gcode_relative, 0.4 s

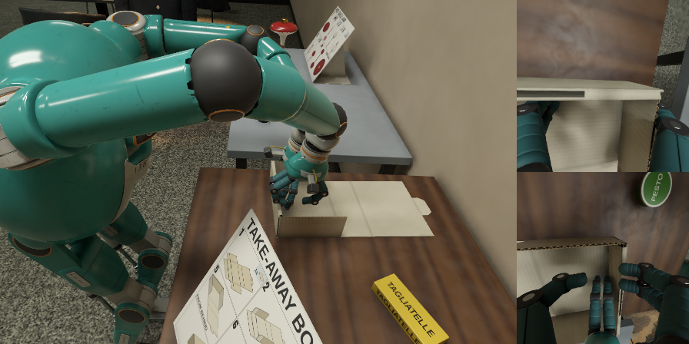R 509 -73 87, -18 4 -98, -98 -11 17, 40, tips 0 -29 129, 12 28 131, -12 28 131. L 489 56 33, -20 16 -97, -8 98 18, 124, tips 0 71 146, 12 -70 146, -12 -72 145. Base. Camera 418 -649 637, 1 78 -63, 100 3 5

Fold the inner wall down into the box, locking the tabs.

T1 G91 G1 X-0.9 Y-2.2 Z-5.4 A-0.5 B-0.2 C-1.0 S39.7
T2 G91 G1 X0.0 Y0.0 Z0.0 A0.0 B0.0 C0.0 S109.1
T2 M100 (thumb) 0.0 -0.7 -1.1
T2 M100 (middle) 0.0 2.1 0.2
